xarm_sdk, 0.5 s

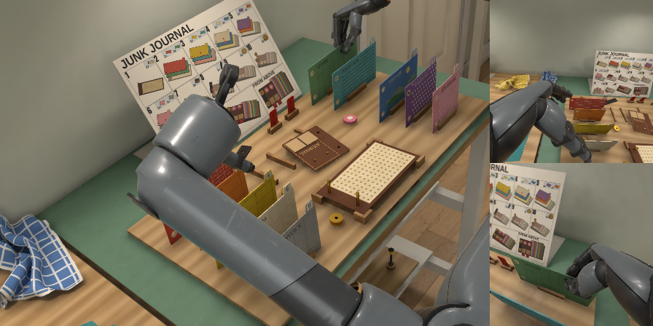R 615 -332 903, 3 47 -88, 98 -19 -6, 0, tips 17 40 123, 24 51 124, 6 52 124, -13 52 121. L 503 377 1087, -2 -61 -79, -98 -12 12, 96, tips 17 13 122, 29 -106 123, 6 -107 125, -18 -107 121. Base. Camera 58 865 1581, 49 -63 -61, -84 -52 -14
right.set_servo_cartesian([614.8, -331.6, 902.6, -175.9, -27.6, 77.3])
right.set_gripper_position(0)
right.move_thumb(16.6, 40.2, 122.7)
right.move_index(23.9, 51.5, 124.3)
right.move_middle(5.6, 52.3, 124.0)
right.move_ring(-13.0, 52.4, 120.9)
left.set_servo_cartesian([503.1, 376.7, 1087.3, 171.4, -36.6, -77.6])
left.set_gripper_position(850)
left.move_thumb(16.9, 12.6, 122.0)
left.move_index(29.1, -106.0, 123.5)
left.move_middle(5.6, -106.9, 124.6)
left.move_ring(-18.0, -107.0, 121.0)
base.move(0.0, 0.0, 0.0)

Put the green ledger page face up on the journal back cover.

right.set_servo_cartesian([615.5, -331.5, 914.0, -175.7, -27.7, 77.2])
right.move_thumb(23.1, 75.8, 102.3)
right.move_index(21.9, 30.2, 113.0)
right.move_middle(5.6, 42.1, 118.4)
right.move_ring(-13.1, 46.8, 118.5)
left.set_servo_cartesian([502.9, 376.6, 1087.4, 171.4, -36.6, -77.7])
